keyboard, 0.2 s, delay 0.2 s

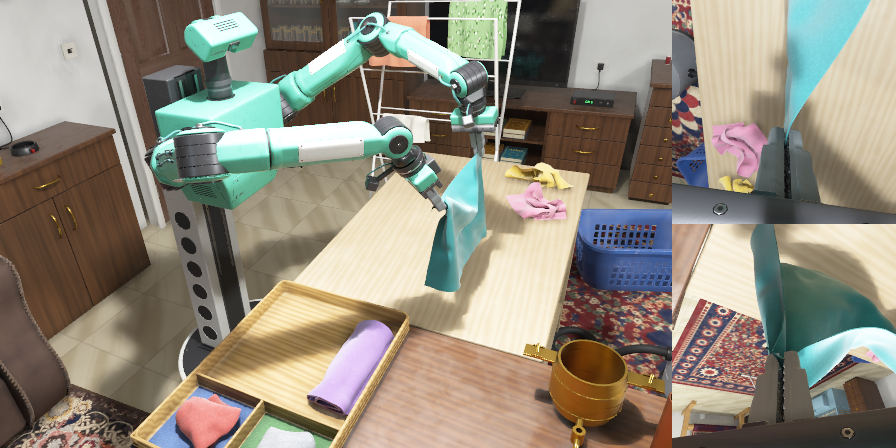R 191 572 1037, 51 85 15, -29 0 96, 2. L 345 571 1316, 22 97 12, -86 14 49, 2. Base. Camera 1668, -3 51 86, 100 7 0

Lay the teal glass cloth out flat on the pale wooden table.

R> a5 f21 w3 x2 L> a7 f22 w6 k2 e1 l3 x2
